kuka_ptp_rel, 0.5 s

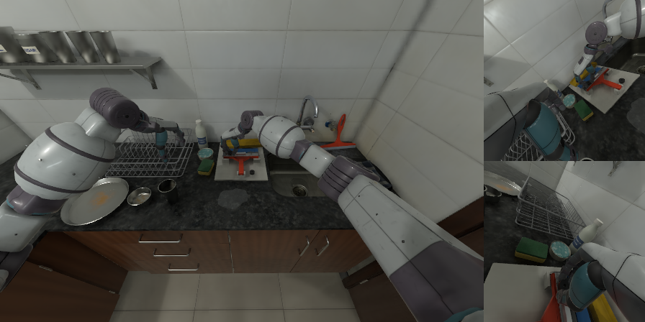R joints 85 14 -65 58 75 -58 -25, 892 62 73, 0 0 -100, 51 86 1, 18, tips 22 39 153, 34 78 154, 9 77 154. L joints 58 49 -24 116 52 -88 23, 689 275 244, 0 0 -100, -97 26 0, 87, tips 22 -5 153, 30 -111 155, 6 -112 154. Torso joints 508. Base. Head 0 42. Camera 180 0 645, 74 0 -67, 0 -100 0

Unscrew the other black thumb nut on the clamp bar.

R: PTP_REL {A1 -0.97, A2 1.55, A3 -0.83, A4 5.29, A5 -9.16, A6 1.42, A7 16.91}
R: GRIP(21.5)
R: SET_thumb({thumb_x 0.9, thumb_y -7.3, thumb_z 1.4})
R: SET_index({index_x 0.5, index_y 4.2, index_z 1.1})
R: SET_middle({middle_x 0.0, middle_y 5.5, middle_z 1.3})
L: PTP_REL {A1 -0.09, A2 0.03, A3 0.01, A4 0.04, A5 -0.01, A6 0.04, A7 0.02}
L: GRIP(87.0)
